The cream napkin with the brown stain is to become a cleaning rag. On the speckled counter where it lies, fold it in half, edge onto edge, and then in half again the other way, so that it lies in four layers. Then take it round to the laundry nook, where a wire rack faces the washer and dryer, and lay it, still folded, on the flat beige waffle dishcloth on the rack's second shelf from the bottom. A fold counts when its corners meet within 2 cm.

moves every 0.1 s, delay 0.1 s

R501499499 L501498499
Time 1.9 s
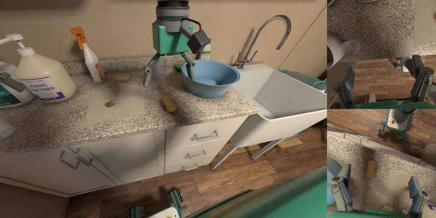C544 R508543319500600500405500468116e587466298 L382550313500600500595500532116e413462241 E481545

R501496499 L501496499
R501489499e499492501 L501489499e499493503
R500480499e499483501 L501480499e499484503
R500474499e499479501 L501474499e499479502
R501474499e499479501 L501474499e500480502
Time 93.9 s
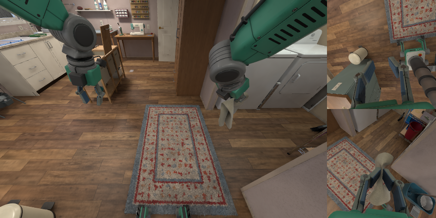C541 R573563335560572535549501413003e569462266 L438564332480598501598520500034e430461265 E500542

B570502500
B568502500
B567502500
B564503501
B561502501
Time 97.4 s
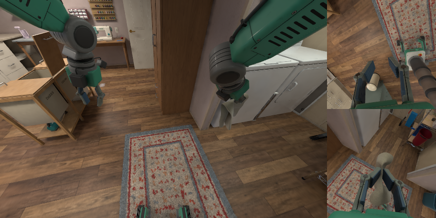C542 R573565334560572535550500413003e568462265 L438565330480598500598520499034e430461261 E500542

B558497444
B561497441
B564497439
B567496437
B569496435
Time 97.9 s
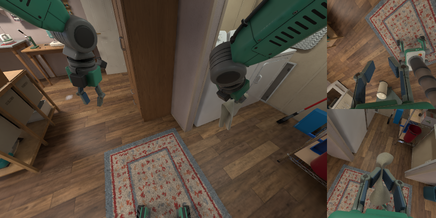C542 R573565334560572535550501413003e568462264 L439565330480598500598520499034e430461260 E500542

B570496433
B572495431
B574495429
B574495429
B574495429
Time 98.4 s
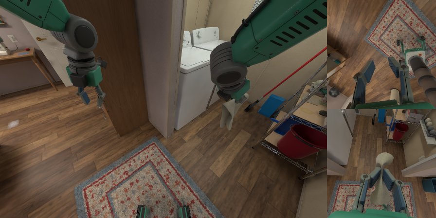C542 R573565334560572535550500413003e568462263 L439565330480598500598520499034e430461259 E500542

B575495429
B574495429
B574495429
B572496431
B571496432
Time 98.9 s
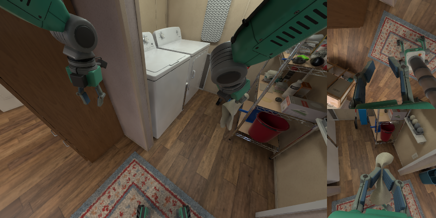C542 R573565333560572535550500413003e568462263 L439565330480598500598520499034e430461259 E500542

B570495433
B568496435
B566496437
B563496440
B560497443
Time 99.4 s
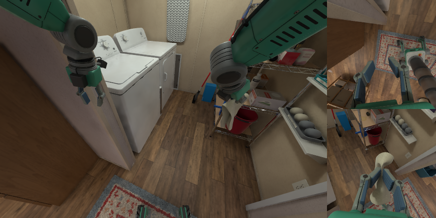C542 R573565333560572535550500413003e568462263 L439565330480598500598520499034e430461259 E500542

B556498446
B553497448
B550497453
B545498457
B541499461
